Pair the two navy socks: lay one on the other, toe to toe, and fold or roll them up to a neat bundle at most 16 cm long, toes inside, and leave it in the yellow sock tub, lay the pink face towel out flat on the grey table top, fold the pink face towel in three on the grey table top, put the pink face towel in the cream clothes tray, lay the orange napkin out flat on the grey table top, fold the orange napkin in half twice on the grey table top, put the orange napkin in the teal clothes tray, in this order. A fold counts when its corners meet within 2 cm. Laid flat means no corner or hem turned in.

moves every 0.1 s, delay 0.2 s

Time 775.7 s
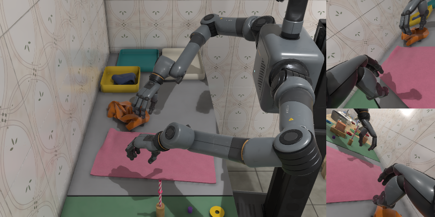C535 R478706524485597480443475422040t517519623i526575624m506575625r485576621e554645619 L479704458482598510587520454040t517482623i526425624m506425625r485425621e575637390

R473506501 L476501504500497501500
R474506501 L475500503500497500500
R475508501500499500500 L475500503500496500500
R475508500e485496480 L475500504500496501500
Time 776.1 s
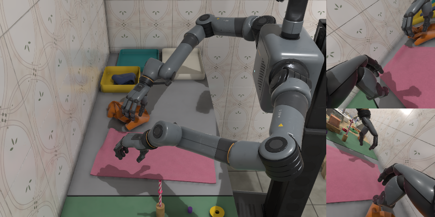C535 R466709524485597480443475422040t517519623i526575624m506575625r485576621e547643613 L468705459482598509589520459040t517482623i526425624m506425625r485425621e568644393

R474507500 L475500504499497501500
R476506500 L476500504500497500500
R481507500 L479500503500497500500
R485505500 L485500503
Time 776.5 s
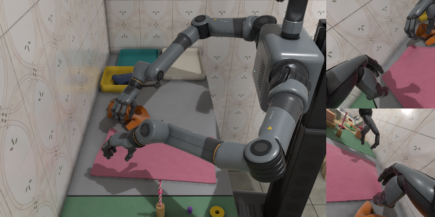C535 R455712524485597480443475421040t517519623i526575624m506575625r485576621e542644604 L457705461481598508591520463040t517482623i526425624m506425625r485425621e560650398

R489503500 L490500501500499501500e492501505
R495501500 L494499500500499501500
R499500500
hold
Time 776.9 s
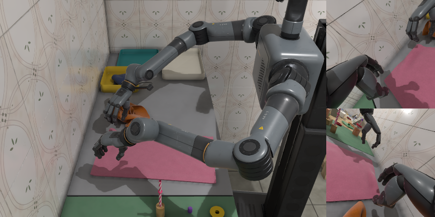C535 R449714524485597480443475421040t517519623i526575624m506575625r485576621e540647600 L451705462481598507592521465040t517482623i526425624m506425625r485425621e557651400

hold
R496501501499499502500
R492502502497498503500
R489504502495497503500
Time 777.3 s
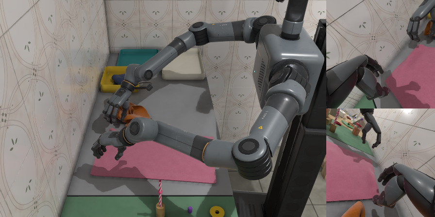C535 R449714524484596479444474421040t517519623i526575624m506575625r485576621e541648599 L451705462481598507592521466040t517482623i526425624m506425625r485425621e557651400

R486506503494496504500
R486507503494496504500
R488508502494496504500
R491508502494496505500
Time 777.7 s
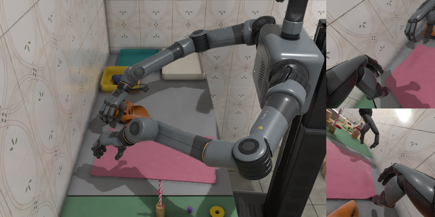C535 R443716525480594470450465421040t517519623i526575624m506575625r485576621e541657593 L451705462481598507592521466040t517482623i526425624m506425625r485425621e557651400

R494510502494497504500
R495511502496498503500
R497512500
R498511500
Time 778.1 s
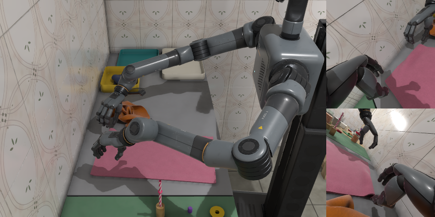C535 R440721525477589462456455422040t517519623i526575624m506575625r485576621e540662585 L451705462481598507592521466040t517482623i526425624m506425625r485425621e557651400

R499508500500500500500
R499505500
R500502500
R500500501
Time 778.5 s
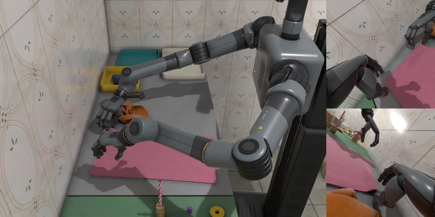C535 R439724525477589461456455422040t517519623i526575624m506575625r485576621e539662579 L451705462481598507592521466040t517482623i526425624m506425625r485425621e557651400

hold
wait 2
R500500499
R500501497499501500500
R501501495498502501500
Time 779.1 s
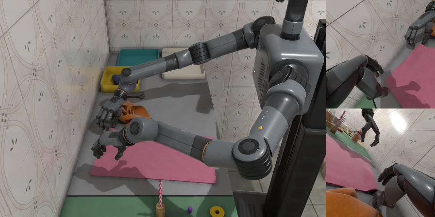C535 R439724525477589462456455422040t517519623i526575624m506575625r485576621e539662579 L451705462481598507592521466040t517482623i526425624m506425625r485425621e557651400

R502501493498503501500
R501500492498503501500
R500500491498502501500
R498500490498502501500
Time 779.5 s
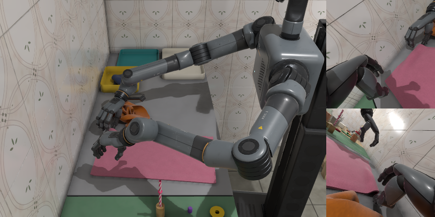C535 R440725522474588460454453425040t517519623i526575624m506575625r485576621e541664581 L451705462481598507592521466040t517482623i526425624m506425625r485425621e557651400

R497499490498503502500
R497499494498504502500t500499500
R496498498498506502500e502501506
R494497500498507501500
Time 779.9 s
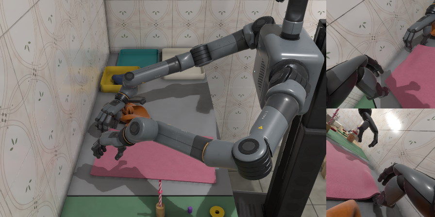C535 R438724518471586459452450428040t517519623i526575624m506575625r485576621e542666580 L451705461481598507592521466040t517482623i526425624m506425625r485425621e557651400

R493496500498508501500
R492497500499508502500
R492498501499508502500
R493498502499508501500
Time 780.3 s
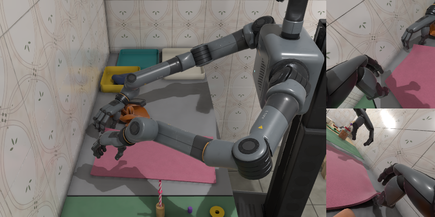C535 R436723518466585460446447435041t517518623i526575624m506575625r485576621e542666582 L451705462481598507592521466040t517482623i526425624m506425625r485425621e557651400

R493497502499507501500
R493498502499506501500
R493499501499506501500
R495499501500505500500
